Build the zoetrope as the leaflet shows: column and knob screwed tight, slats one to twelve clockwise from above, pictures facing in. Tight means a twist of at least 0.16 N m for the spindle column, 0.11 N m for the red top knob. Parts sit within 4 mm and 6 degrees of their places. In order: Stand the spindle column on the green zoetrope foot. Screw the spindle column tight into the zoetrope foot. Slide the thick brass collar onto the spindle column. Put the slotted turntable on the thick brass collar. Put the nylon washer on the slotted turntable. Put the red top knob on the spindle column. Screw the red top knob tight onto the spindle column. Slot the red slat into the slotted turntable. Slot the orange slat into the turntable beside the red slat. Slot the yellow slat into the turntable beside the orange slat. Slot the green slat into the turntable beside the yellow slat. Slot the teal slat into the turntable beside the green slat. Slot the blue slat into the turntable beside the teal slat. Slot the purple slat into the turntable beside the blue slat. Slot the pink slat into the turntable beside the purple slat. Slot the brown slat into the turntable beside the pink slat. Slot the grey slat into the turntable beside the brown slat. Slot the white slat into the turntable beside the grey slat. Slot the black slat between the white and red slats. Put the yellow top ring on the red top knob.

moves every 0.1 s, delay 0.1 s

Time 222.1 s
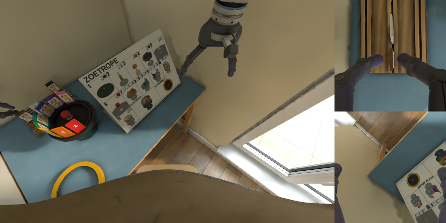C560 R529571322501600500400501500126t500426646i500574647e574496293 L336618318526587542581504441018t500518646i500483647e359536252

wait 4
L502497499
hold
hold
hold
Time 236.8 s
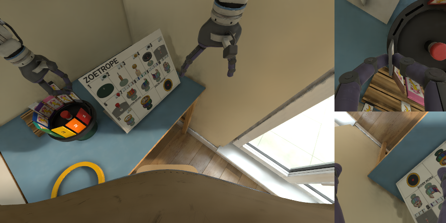C560 R528571322501600500400501500126t500426646i500574647e573496292 L401601330519598503486506401000t500509645i500493646e375517277

L502503498
L501503498
L501504499
L501504499
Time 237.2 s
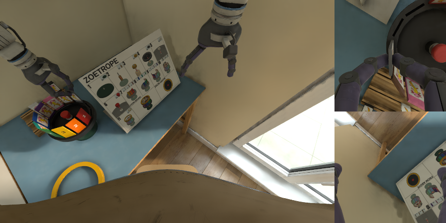C560 R528571322501600500400501500126t500426646i500574647e573496292 L401603330520598503486506401000t500509645i500493646e375518277

L501503499
hold
hold
hold
L497498499500495500500
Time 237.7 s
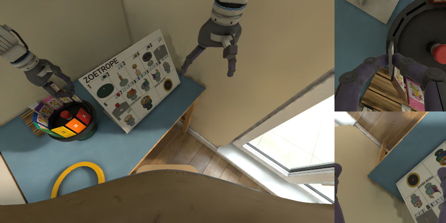C560 R528571322501600500400501500126t500426646i500574647e573496292 L401605330519598503486506401000t500509645i500493646e375519277

L493499499500489500500
L490499498500485500500
L490498498500484501500
L489498498500483501500
